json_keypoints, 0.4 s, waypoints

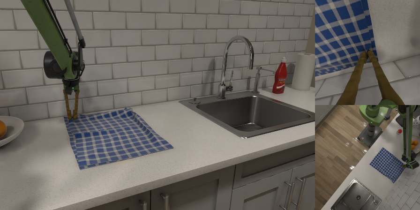R 375 831 937, -3 21 -98, -100 6 4, 2. Camera 251 -263 1352, 42 85 -33, 90 -44 1
{"arm": {"points": [378.6, 806.3, 1054.4, 385.7, 830.3, 936.5, 363.9, 831.6, 937.5]}}

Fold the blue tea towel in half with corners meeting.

{"arm": {"points": [376.2, 808.0, 1057.6, 403.2, 831.0, 938.8, 341.3, 834.9, 941.7]}}
